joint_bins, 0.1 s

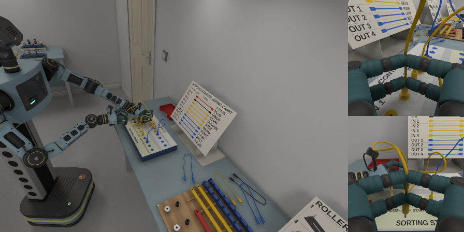R joints 28 13 -53 97 -27 -31 146, 590 73 179, 87 49 -7, 49 -87 0, 0, tips 19 -6 109, 19 6 109, -19 7 109, -19 -6 109. L joints 47 27 -61 54 23 15 121, 731 141 105, 86 -51 -6, -51 -86 0, 0, tips 19 4 109, 19 -6 109, -19 -7 109, -19 6 108. Torso joints 693. Base. Camera 805 -862 862, 6 81 -58, 100 -1 9

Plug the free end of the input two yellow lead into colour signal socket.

128 128 128 128 128 128 128 1 128 128 128 128 128 128 128 128 128 128 128 128 128 127 128 126 128 129 128 0 128 128 128 128 128 128 128 128 128 128 128 128 128 128 128 128
